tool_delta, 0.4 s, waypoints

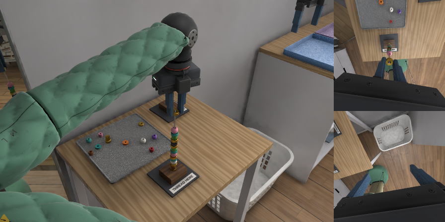R 481 349 972, 0 100 0, 80 0 60, 110. L 26 447 607, 0 100 0, 91 0 42, 20. Base. Camera 712, 1 60 80, 100 -1 0

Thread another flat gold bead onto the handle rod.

R500500500 L500500500500500500515 B500500500
